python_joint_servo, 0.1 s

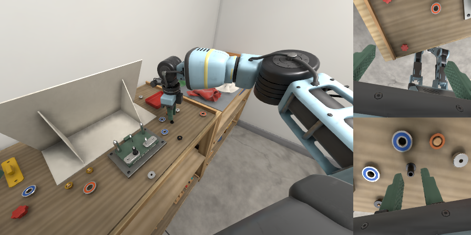R joints 130 22 -107 69 -75 82 -8, 622 -154 918, 0 0 -100, 79 -61 0, 28. L joints 147 54 -77 123 125 -109 77, 348 232 1129, 0 0 -100, 0 -100 0, 110. Torso joints 379. Base. Camera 204 -28 1288, 71 -25 -66, -33 -94 0
right.servo_j([2.274, 0.375, -1.875, 1.201, -1.313, 1.427, -0.138])
right.gripper.move(0.028)
left.servo_j([2.572, 0.940, -1.343, 2.142, 2.184, -1.906, 1.342])
left.gripper.move(0.110)
torso.move(0.379)
base.move(0.000, 0.000, 0.000)

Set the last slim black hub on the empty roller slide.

right.servo_j([2.244, 0.373, -1.883, 1.202, -1.332, 1.396, -0.133])
